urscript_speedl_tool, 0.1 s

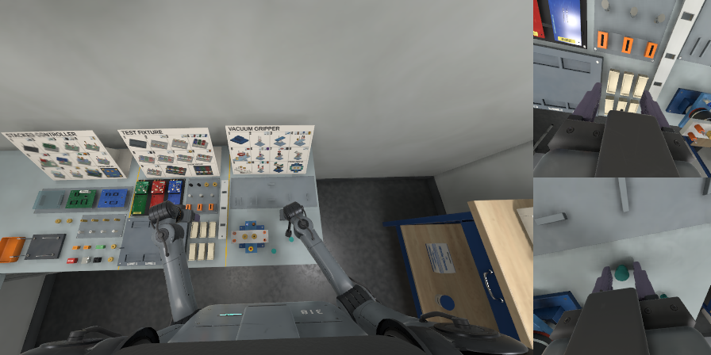R 110 957 97, 0 100 0, 100 0 3, 39. L -353 825 76, 0 100 0, 100 0 3, 71. Base. Camera 980, 0 95 31, 100 0 0

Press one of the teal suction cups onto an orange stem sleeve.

speedl(in_tool([-0.001, 0.000, 0.005, 0.00, 0.00, 0.00]), a=5) # right
rq_move(222) # right
speedl(in_tool([0.000, 0.000, 0.000, 0.00, 0.00, 0.00]), a=5) # left
rq_move(63) # left
set_base([0.000, 0.000, 0.00])
